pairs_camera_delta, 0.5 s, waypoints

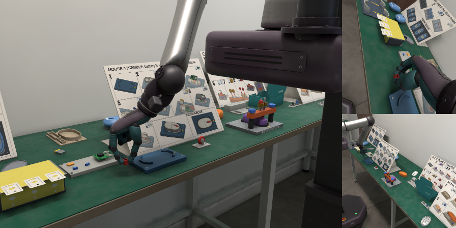R -118 116 840, -1 97 26, -100 -2 4, 7, tips 15 35 124, 24 59 126, 6 56 125, -10 43 56, -22 42 51. Base. Camera 1187, 1 -96 -27

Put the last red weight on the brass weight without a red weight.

position x=+94 y=-74 z=+67 rotation rx=+0.0 ry=+9.6 rz=+2.6 grip=-7 thumb thumb_x=+0 thumb_y=+9 thumb_z=-3 index index_x=-1 index_y=-5 index_z=-1 middle middle_x=+0 middle_y=-4 middle_z=-2 ring ring_x=+0 ring_y=+1 ring_z=+0 little little_x=+0 little_y=+0 little_z=+0 | base forward=+0 left=+0 turn_left=+0.0
